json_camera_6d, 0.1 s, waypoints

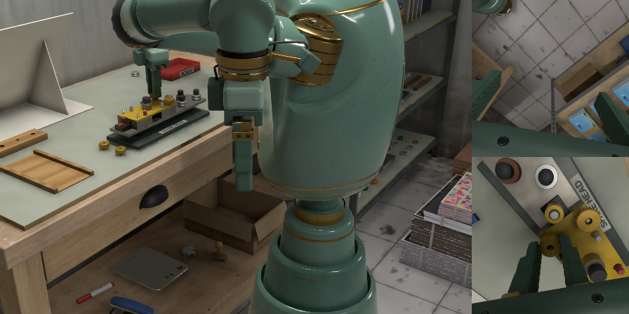R -210 -171 1586, 1 90 44, 50 37 -78, 23. L 11 5 824, 1 90 43, -1 43 -90, 110. Base. Camera 638, -1 -90 -43
{"right": {"position": [-0.210, -0.171, 1.586], "rotation": [0.864, -0.226, 0.449, 0.503, 0.373, -0.780], "gripper": 0.023}, "left": {"position": [0.011, 0.005, 0.824], "rotation": [1.000, -0.002, -0.018, -0.015, 0.434, -0.901], "gripper": 0.110}, "base": [0.000, 0.000, 0.000]}

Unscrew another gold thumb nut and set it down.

{"right": {"position": [-0.210, -0.169, 1.584], "rotation": [0.867, -0.224, 0.446, 0.499, 0.374, -0.782], "gripper": 0.037}, "left": {"position": [0.011, 0.005, 0.823], "rotation": [1.000, -0.002, -0.017, -0.015, 0.435, -0.900], "gripper": 0.110}, "base": [0.000, 0.000, 0.001]}
